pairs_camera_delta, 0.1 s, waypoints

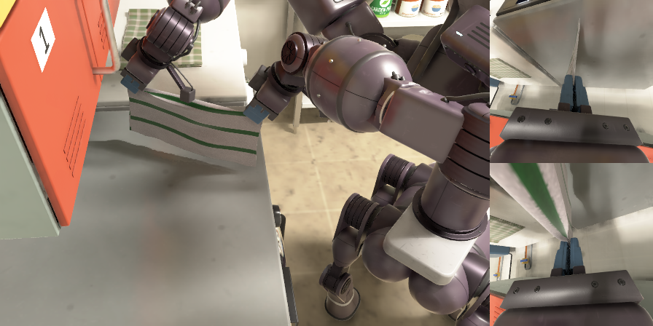R -232 -167 985, -57 40 72, -33 69 -64, 3. L 20 -99 926, -48 47 74, -34 68 -65, 2. Camera 1605, 1 -71 -71

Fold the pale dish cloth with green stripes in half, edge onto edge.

R: position x=+0 y=+0 z=+0 rotation rx=+0.0 ry=+0.3 rz=-0.1 grip=-3 | L: position x=+0 y=+0 z=+0 rotation rx=+0.0 ry=+0.1 rz=+0.0 grip=-2
